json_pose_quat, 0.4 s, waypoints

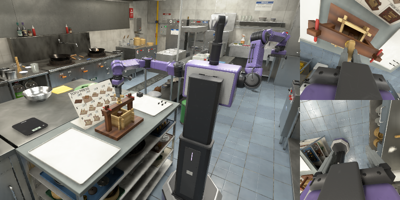R 529 -363 458, 0 0 -100, 0 -100 0, 94. L -266 567 270, 0 0 -100, 97 23 0, 17. Base. Camera -1225 -269 805, 78 46 -42, 52 -85 2
{"right": {"position": [0.529, -0.363, 0.458], "rotation": [0.000, 1.000, 0.000, 0.000], "gripper": 0.094}, "left": {"position": [-0.266, 0.567, 0.270], "rotation": [0.000, 0.620, 0.785, 0.001], "gripper": 0.017}, "base": [0.000, 0.000, 0.000]}

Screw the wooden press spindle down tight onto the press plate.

{"right": {"position": [0.528, -0.363, 0.458]}, "left": {"position": [-0.266, 0.567, 0.269], "rotation": [0.001, 0.925, 0.380, 0.001], "gripper": 0.015}, "base": [0.000, 0.000, 0.001]}
